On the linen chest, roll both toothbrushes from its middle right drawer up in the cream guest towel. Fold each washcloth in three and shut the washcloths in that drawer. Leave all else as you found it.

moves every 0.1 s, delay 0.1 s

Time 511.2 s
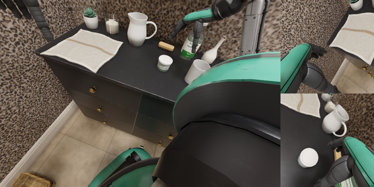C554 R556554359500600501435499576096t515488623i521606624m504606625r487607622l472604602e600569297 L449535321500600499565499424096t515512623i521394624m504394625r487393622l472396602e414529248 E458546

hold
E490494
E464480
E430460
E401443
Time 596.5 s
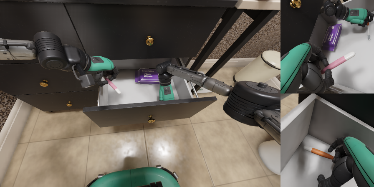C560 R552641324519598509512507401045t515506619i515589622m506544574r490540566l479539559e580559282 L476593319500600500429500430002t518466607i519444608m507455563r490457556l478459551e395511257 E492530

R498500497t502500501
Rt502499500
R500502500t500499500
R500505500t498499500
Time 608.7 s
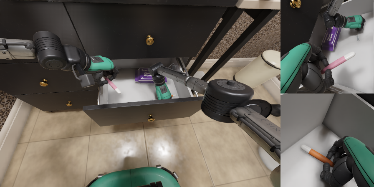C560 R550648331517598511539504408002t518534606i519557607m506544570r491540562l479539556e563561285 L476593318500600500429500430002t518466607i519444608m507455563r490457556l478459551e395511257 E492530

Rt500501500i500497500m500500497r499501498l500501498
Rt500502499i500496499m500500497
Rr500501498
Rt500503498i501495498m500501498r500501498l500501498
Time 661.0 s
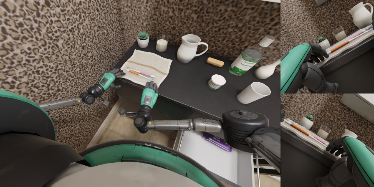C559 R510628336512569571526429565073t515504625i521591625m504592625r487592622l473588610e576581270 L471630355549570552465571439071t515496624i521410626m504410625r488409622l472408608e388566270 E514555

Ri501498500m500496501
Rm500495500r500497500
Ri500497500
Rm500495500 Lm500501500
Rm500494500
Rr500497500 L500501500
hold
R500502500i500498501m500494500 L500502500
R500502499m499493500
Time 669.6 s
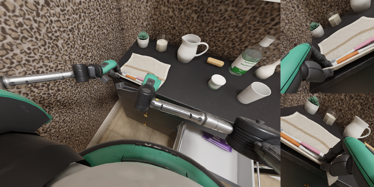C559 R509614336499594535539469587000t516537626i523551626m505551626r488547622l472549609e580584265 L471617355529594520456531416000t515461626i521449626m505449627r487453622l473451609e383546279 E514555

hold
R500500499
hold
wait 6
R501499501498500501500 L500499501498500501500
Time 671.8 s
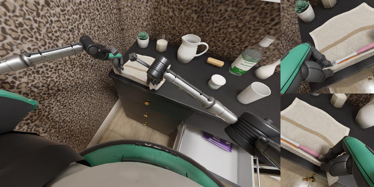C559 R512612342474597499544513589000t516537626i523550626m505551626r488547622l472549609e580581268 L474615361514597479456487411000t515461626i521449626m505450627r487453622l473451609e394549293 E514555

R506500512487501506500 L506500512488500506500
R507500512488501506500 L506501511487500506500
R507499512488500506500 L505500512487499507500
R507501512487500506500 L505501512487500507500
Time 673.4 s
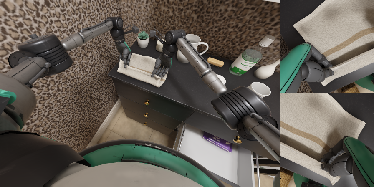C559 R518614354451572451532567567000t516537626i523550626m505551626r488547622l472549609e568570282 L480617373492572432467433433000t515461626i521450626m505450627r487453622l473451609e435551317 E514555

hold
hold
hold
hold
hold
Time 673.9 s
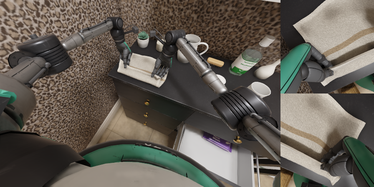C559 R518614354451572451532567567000t516537626i523550626m505551626r488547622l472549609e568570282 L480617373492573432467433433000t515461626i521450626m505450627r487453622l473451609e434551317 E514555

hold
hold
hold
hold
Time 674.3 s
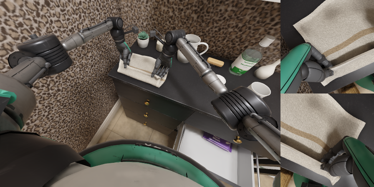C559 R518614354451572451532567567000t516537626i523550626m505551626r488547622l472549609e568570282 L480617373492573432467433433000t515461626i521450626m505450627r487453622l473451609e434551317 E514555

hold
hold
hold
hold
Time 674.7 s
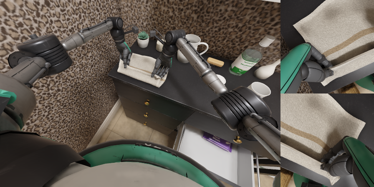C559 R518614354451572451532567567000t516537626i523550626m505551626r488547622l472549609e568570282 L480617373492573432467433433000t515461626i521450626m505450627r487453622l473451609e434551317 E514555

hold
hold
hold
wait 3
R501500501 L500500501
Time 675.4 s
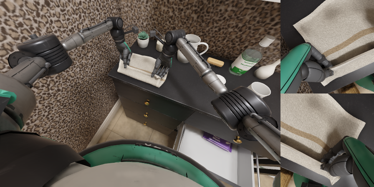C559 R518614354451572451533567567000t516537626i523550626m505551626r488547622l472549609e568570282 L480617373492573432467433433000t515461626i521450626m505450627r487453622l473451609e434551317 E514555

R502500503r500501500 L501500503t504465483i498518492m500512494
R503499505502500499500t502527488i497488494m499495496r499504500l500504500 L502499505502500499500t503475489i499510496m500506496r500496500l499497500
R503498506505500498500t501515495i498495498m499498498 L503497507504500498500t501486495i499504498m499503497l499496500
R504498507506500497500t500499498i499507500m499506499r500510501l500509500 L503497508506500497500t501501498i500495499m500492499r501495498l499492500
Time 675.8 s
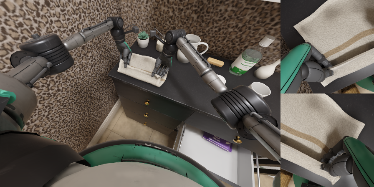C559 R519614355452573452533566567000t515537626i522551626m505551626r488548621l472550609e568569282 L480617374492573432467434433000t515461626i521449626m504450627r487452622l473450609e436551318 E514555

R505497507506500497500t500502499i500502499m500502500r500505500l500505500 L503497508507500497500t500498499i499499499m500498499r500497500l500496500
R505496508507500496500t500497499i500507499m500507500r500508500l500505500 L503497508507500497500t501504499i500494499m500494499r500492500l501493500
R504497509507500496500t500498500i500504499m500503500r500503500l500504500e506497500 L505496509507500497500t500503500m500497500r500494501l501496500
R504496509508500496500t500492500i499509499m500507500r500508500l500508500 L505496509508500496500t500509500i500490499m500492500r500492500l501493500
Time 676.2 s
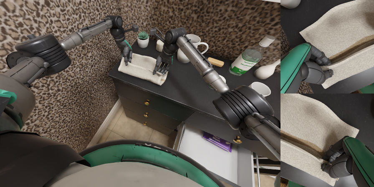C559 R521613359455579459536558573004t515537624i521556625m504556625r487556622l472557609e569569282 L482616378495579439464442427002t515462624i521445625m504445625r487446621l472443609e433551317 E514555

R504495508509500496500t500497500i500502500m500502500r500503500l500504500 L504495508509500495500t500504500i500497500m500497500r500497500l500497500
R503495507510500496500t500493500i500506500m500507500r500507500l500507500 L503494507510500495500t500507500i500494501m500494500r500493500l500493500
R503495506510500495500t500498500i500501501m500503500r500503500l500504500 L504494506511500495500t500503500i500498501m500497500r500496500l500496500
R502494506510500495500t500495500i500504500m500505500r500505500l500506500 L503495506510500495500t500505500i500496500m500495500r500494500l500494500e484498495
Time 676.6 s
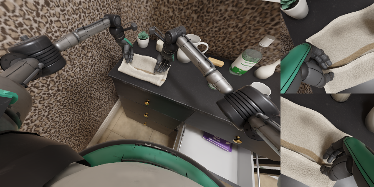C559 R523612363460586469539546580016t515531624i521563625m504562625r487562622l472564609e572569281 L484614382500586450461454421016t515468624i521437625m504438625r488439622l473437609e429551316 E514555

R503494505509500496500t500498500i500502500m500502500r500502500l500503500 L502495506509500496500t500502500i500498500m500498500r500498500l500497500
R502496504507499497500t500497500i500502500m500503500r500503500 L502495504507500497500t500503500i500498500m500497500r500497500l500497500
R501497502505500498500 L502497502504500497500
Ri500501500m500501500 L501498501502499498500t500501500i500499500
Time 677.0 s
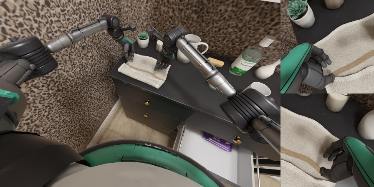C559 R524610365466592481541533585024t515527624i521566625m504567625r487567622l472569609e575570280 L485613384505592461458467415024t515473624i521434625m504434625r488433622l473431609e423551314 E514555

hold
hold
hold
R499500498501500499500t500499500i500501500m500501500l501502500 L499500498501500500500t500501500i500499500m500499500r500499500l500499500
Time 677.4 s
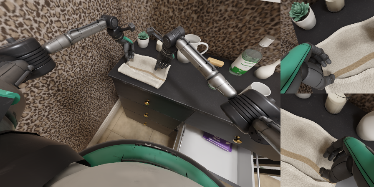C559 R524609366466593483542531585026t515526624i521567625m504568625r487568622l472569609e575570280 L486612385507593463458469414026t515474624i521433625m504432625r487432622l473430609e422551314 E514555

R497500495502499498500t500497500i500503500m500503500r500503500l501504500 L498499495503501499500t500503500i500497500m500497500r500497500l500497500
R495500492503499498500 L496499492504501499500
R494499489504500497500 L495500490506500498500t500503500l500497500
R492499487505500497500t500497500i500503500m500503500r500503500l500503500 L495500489507500498500t500504500i500496500m500496500r500496500l500496500
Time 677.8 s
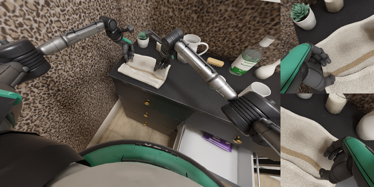C559 R523609364469594486542527587031t515524624i521570625m504570625r487571622l473573609e576571279 L485612383508594467457473414031t515476624i521430625m504430625r487429622l473428609e419551312 E514555

R492500486506500496500 L495500487508500497500t500503500i500497500m500498500r500498500l500497500
R492500486506499496500t500495500i500504500m500504500r500504500l500504500 L495500487508500497500t500505500i500495500m500495500r500495500l500495500
R492501485506499496500t501498500i500502500m500502500r500502500l500502500 L494500487508500497500t500502500i500498500m500498500r500498500l500498500
R492501486506500496500t501495500i500505500m500505500r500505500l500505500 L494500487508500497500t500506500i500494500m500494500r500494500l500494500
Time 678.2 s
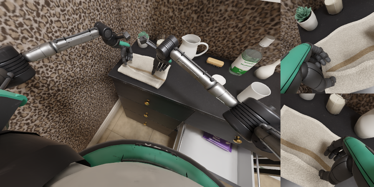C559 R520609358474596494543517589039t514520624i521574625m504574625r487574622l473576610e578574276 L483613378512597478457485411040t515480624i521426625m504426625r487425622l473423610e409552306 E514555

R493501486506500496500t500498500i500502500m500502500r500502500l500502500 L495501487507500497500t501502500i500498500m500498500r500498500l500498500
R493501487506499496500t500494500i500506500m500505500r500505500l500505500 L495502488507501498500t501506500i500494500m500494500r500494500l500495500
R493501487506499496500t500498500i500502500m500502500r500502500l500502500 L495502488506501498500t500502500i500498500m500498500r500498500l500499500
R493503486506500496500t500494500i500505500m500505500r500505500l500505500e504503496 L494504487505500498500t500506500i500495500m500495500r500495500l500495500
